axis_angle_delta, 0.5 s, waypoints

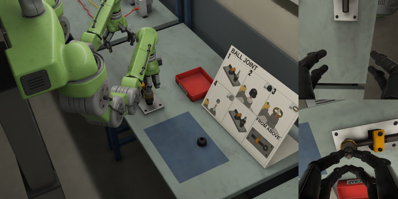R 443 201 110, 0 0 -100, 15 99 0, 11, tips 19 -12 146, 18 15 145, -18 6 145, -18 -4 145. L 413 471 180, 0 -1 -100, -100 0 0, 90, tips 18 53 146, 18 -53 146, -18 -53 146, -18 53 146. Base. Camera -70 -1061 1260, 27 69 -67, 90 -43 -8

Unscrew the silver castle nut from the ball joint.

right position: -0.1 0.7 0.1; rotation: 0.01 0.01 1.00 22.7; gripper: 0.0; thumb: 0.0 1.6 -0.7; index: 0.0 -1.9 -0.9; middle: 0.0 -2.1 -1.1; ring: 0.0 2.1 -1.2
left position: 0.0 0.0 0.0; gripper: 9.0; index: 0.0 0.0 0.0; middle: 0.0 0.0 0.0; ring: 0.0 0.0 0.0
base: 0.1 0.0 0.0
